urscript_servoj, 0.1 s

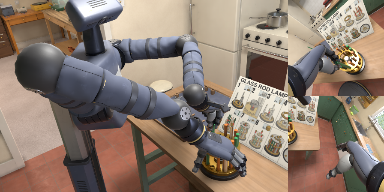R joints 6 135 -21 133 86 -22 50, 413 -372 340, 0 0 -100, 100 0 0, 96, tips 15 -12 123, 21 106 124, 4 106 125, -13 107 122, -28 104 102. L joints 95 -8 -101 88 -106 111 -37, 463 -68 253, 0 4 -100, -65 -76 -3, 5, tips 14 -34 124, 23 -54 125, 6 -54 126, -10 -43 56, -22 -42 51. Torso joints 781. Base. Camera 287 -917 892, -8 87 -49, 99 3 -11
servoj([0.1070, 2.3575, -0.3727, 2.3169, 1.5003, -0.3880, 0.8691]) # right
rq_move(0) # right
set_thumb([0.015, -0.012, 0.123]) # right
set_index([0.021, 0.106, 0.124]) # right
set_middle([0.004, 0.106, 0.125]) # right
set_ring([-0.013, 0.107, 0.122]) # right
set_little([-0.028, 0.104, 0.102]) # right
servoj([1.6530, -0.1430, -1.7622, 1.5432, -1.8585, 1.9422, -0.6535]) # left
rq_move(241) # left
set_thumb([0.014, -0.034, 0.124]) # left
set_index([0.023, -0.054, 0.125]) # left
set_middle([0.006, -0.054, 0.126]) # left
set_ring([-0.010, -0.043, 0.056]) # left
set_little([-0.022, -0.042, 0.051]) # left
set_torso([0.781])
set_base([0.000, 0.000, 0.0000])

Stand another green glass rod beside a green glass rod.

servoj([1.6406, -0.1445, -1.7757, 1.5407, -1.8680, 1.9313, -0.6484]) # left
rq_move(255) # left
set_thumb([0.014, -0.043, 0.122]) # left
set_index([0.022, -0.049, 0.123]) # left
set_middle([0.006, -0.048, 0.123]) # left
set_ring([-0.010, -0.043, 0.055]) # left
set_base([0.000, 0.000, -0.0001])
